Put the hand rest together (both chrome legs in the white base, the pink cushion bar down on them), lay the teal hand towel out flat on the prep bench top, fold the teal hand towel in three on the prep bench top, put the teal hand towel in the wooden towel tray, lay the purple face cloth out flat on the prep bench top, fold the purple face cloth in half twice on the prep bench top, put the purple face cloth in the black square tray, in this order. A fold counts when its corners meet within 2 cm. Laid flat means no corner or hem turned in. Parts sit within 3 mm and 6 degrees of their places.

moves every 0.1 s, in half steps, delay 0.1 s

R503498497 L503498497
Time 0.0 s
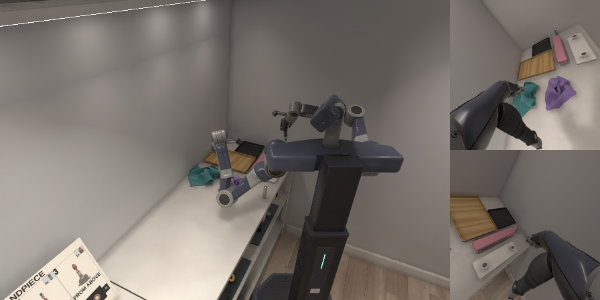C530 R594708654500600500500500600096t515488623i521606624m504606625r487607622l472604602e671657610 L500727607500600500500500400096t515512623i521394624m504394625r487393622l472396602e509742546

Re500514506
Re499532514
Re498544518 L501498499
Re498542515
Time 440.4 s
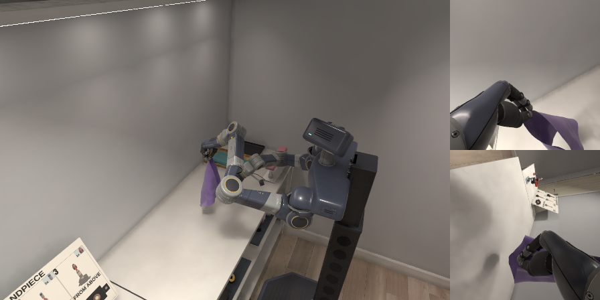C530 R504753572445576534447500415000t515543624i523547625m506551625r490541558l479540552e589740634 L483700573483598507592518464000t515461625i524450625m506450626r490457556l478458551e508685488

Rt501497499i501507501m500505500r500499502l500500502
Rt500488500i501514501m500513500r500499506l500499505
Rt500485500i500515500m500514500
Rt500487501i500512500m500511500
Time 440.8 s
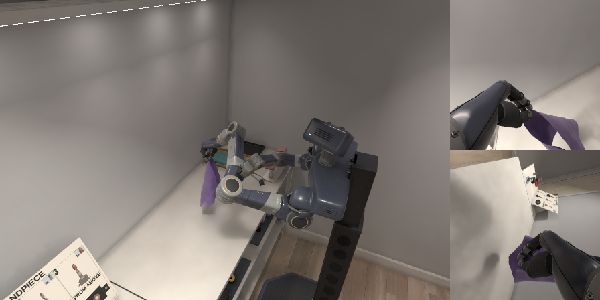C530 R504753572445576534447500415000t515540624i524554625m506556625r491540560l479540554e589740634 L483700573483598507592518464000t515461625i524450625m506450626r490457556l478458551e508685488

Rt500494500m500504500r500500502l500500502
Ri500502500r500500502
Rr500501502l500500502
hold
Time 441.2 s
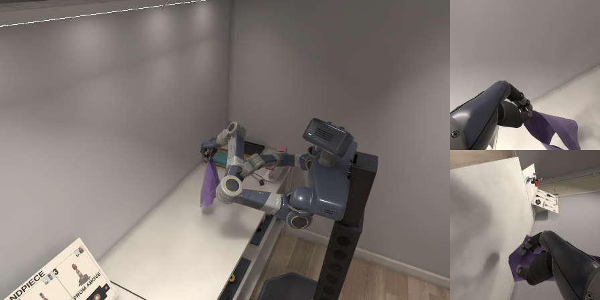C530 R504753572445576534447500415023t515528624i524565625m506566625r491540564l479540558e589740634 L483700573483598507592518464000t515461625i524450625m506450626r490457556l478458551e508685488

hold
R500498500
R499498501
R497498503
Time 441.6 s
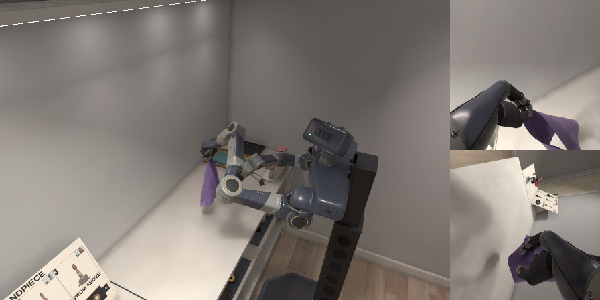C530 R504753572445576534447500415022t515528624i524565625m506566625r491541566l478540559e589740634 L483700573483598507592518464000t515461625i524450625m506450626r490457556l478458551e508685488

R496498501
R496500501
R497500503
R497500503
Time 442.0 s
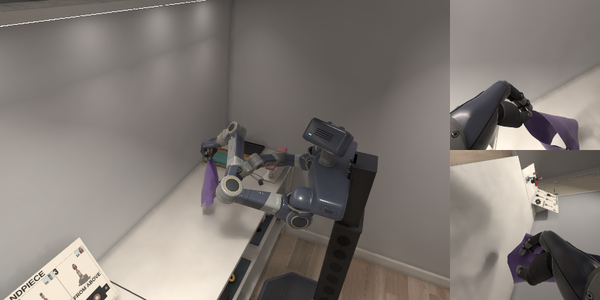C530 R503753573445576534447500415022t515528624i524565625m506566625r491541566l478540559e588739634 L483700573483598507592518464000t515461625i524450625m506450626r490457556l478458551e508685488

R497502503
R499502501
R500500500
hold
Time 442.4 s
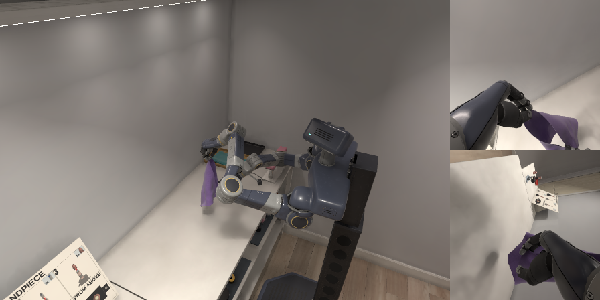C530 R502753573445576534447500415022t515528624i524565625m506566625r491541566l478540559e589740634 L483700573483598507592518464000t515461625i524450625m506450626r490457556l478458551e508685488

hold
hold
hold
hold
